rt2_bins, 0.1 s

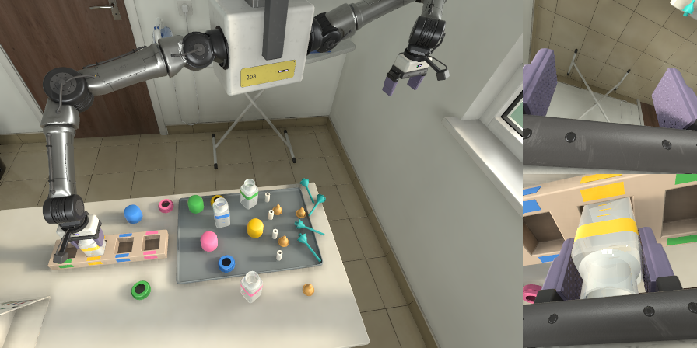R 335 -695 90, -1 0 -100, -26 -97 0, 51. L 355 346 428, 0 0 -100, 0 -100 0, 94. Base. Camera 932 -425 940, -58 30 -76, 40 92 5

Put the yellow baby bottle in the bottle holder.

0 128 128 128 128 128 128 76 128 128 128 128 128 128 0 128 128 128
